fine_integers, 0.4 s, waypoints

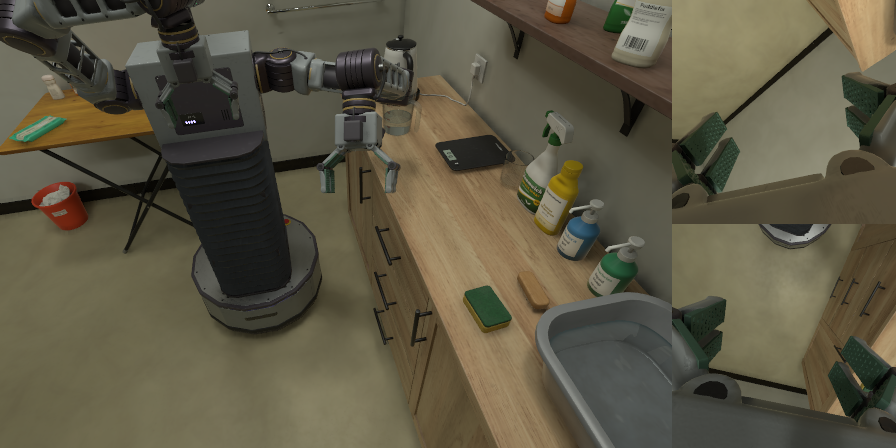R 502 78 1211, 0 0 -100, 0 100 0, 112. L 688 351 1107, 62 -16 -77, 42 90 15, 112. Camera 1247 231 1578, -71 9 -69, 18 98 -6
50210,7785,121117,8,-31388,38,11192,68802,35148,110715,5926,23775,-98,11200

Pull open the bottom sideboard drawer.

50188,7785,121152,5,-31403,21,11194,73265,29061,97444,6489,23752,1262,11200
